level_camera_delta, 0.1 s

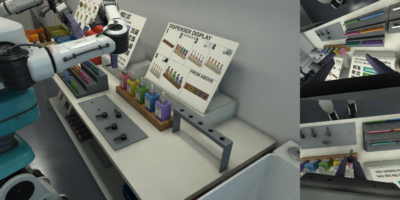R -173 442 1080, 0 100 -1, -34 1 94, 23. L -356 355 1237, 59 77 -22, -33 48 81, 128. Base. Camera 1445, 0 51 86, 100 0 0

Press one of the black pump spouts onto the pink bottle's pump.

R525493524501484500477 L500500500 B500500500
